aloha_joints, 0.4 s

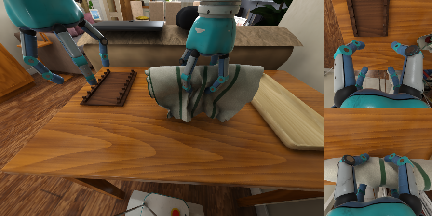R joints 105 28 -104 100 -79 59 38, 399 -32 97, 1 0 -100, -65 -76 0, 50, tips 0 -34 123, 28 0 123, 0 29 123, -29 0 123. L joints 121 58 -127 135 -92 47 52, 344 215 139, 9 1 -100, 78 -63 6, 79, tips 0 46 123, 46 0 123, 0 -46 123, -46 0 123. Torso joints 388. Base. Head 10 45. Camera 158 14 241, 70 12 -71, 17 -98 0
[2.119, 1.020, -2.214, 2.354, -1.598, 0.818, 0.902, 0.62, 0.000, 0.046, 0.123, 0.046, 0.000, 0.123, 0.000, -0.046, 0.123, -0.046, 0.000, 0.123, 1.838, 0.481, -1.823, 1.748, -1.380, 1.030, 0.664, 0.39, 0.000, -0.034, 0.123, 0.028, 0.000, 0.123, 0.000, 0.029, 0.123, -0.029, 0.000, 0.123, 0.388, 0.000, 0.000, 0.000, 0.175, 0.784]

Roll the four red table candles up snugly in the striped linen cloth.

[2.120, 1.020, -2.214, 2.355, -1.599, 0.818, 0.903, 0.63, 0.000, 0.046, 0.123, 0.046, 0.000, 0.123, 0.000, -0.046, 0.123, -0.046, 0.000, 0.123, 1.861, 0.493, -1.819, 1.755, -1.352, 1.038, 0.652, 0.38, 0.000, -0.034, 0.123, 0.027, 0.000, 0.123, 0.000, 0.028, 0.123, -0.028, 0.000, 0.123, 0.387, 0.000, 0.000, 0.000, 0.175, 0.784]
